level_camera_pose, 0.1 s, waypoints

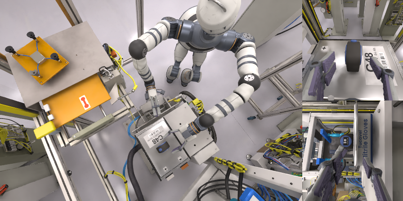R 70 818 164, 21 0 -98, 0 100 0, 45. L 137 766 -13, -71 52 -48, -56 0 83, 75. Camera 899, 4 96 29, 100 -5 0
R517704291521500402500600500045 L534692247429552452444500583075

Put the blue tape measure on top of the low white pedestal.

R517705291521500402500600500045 L529696243429552452444500583075
